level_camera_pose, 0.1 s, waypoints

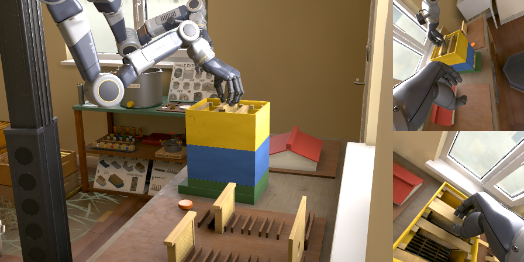R 92 310 1374, 7 100 6, 94 -4 -35, 15, tips 15 31 125, 21 61 126, 4 61 126, -12 60 122, -28 57 109. L 0 257 1706, 0 100 -1, -14 1 99, 33, tips 15 -23 125, 21 -71 125, 4 -71 125, -12 -71 121, -27 -73 109. Base. Camera 605, -1 28 96, 100 2 0
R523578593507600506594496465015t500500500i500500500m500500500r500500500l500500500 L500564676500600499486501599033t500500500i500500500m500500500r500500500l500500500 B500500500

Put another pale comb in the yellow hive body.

R523580593507600506594496465001t500515496i500492498m500498499r501497499l500501500 L500564676501600500487500599033i500500499
